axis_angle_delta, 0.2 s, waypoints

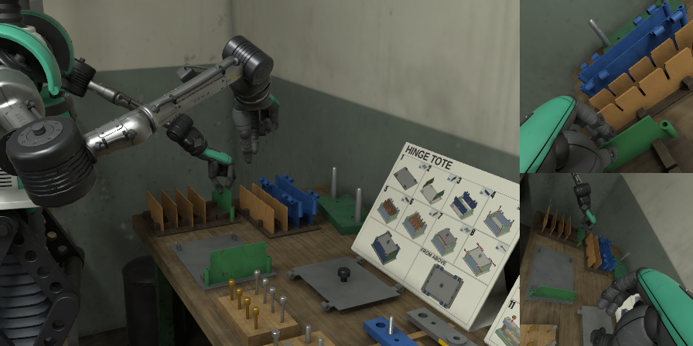R 428 -243 354, 6 11 -99, 27 95 12, 25, tips 15 27 124, 24 67 125, 6 67 126, -10 41 66, -21 39 59. L 474 366 70, 5 1 -100, -98 -21 -5, 0, tips 15 -40 124, 25 -52 126, 7 -53 124, -10 -40 62, -21 -39 56. Base. Camera 208 -1320 664, 21 93 -31, 98 -22 0

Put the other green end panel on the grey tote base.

right position: 0.0 0.0 0.0; gripper: 2.5; thumb: 0.0 -0.1 0.0; index: 0.0 0.0 0.0; middle: 0.0 0.0 0.0; ring: 0.0 0.0 -0.1; little: 0.0 0.0 0.0
left position: 0.0 0.0 0.9; thumb: 0.1 -1.5 -0.6; index: -0.3 1.0 -0.4; middle: -0.1 0.5 -0.3; ring: 0.0 0.0 -0.3; little: 0.0 0.0 -0.2
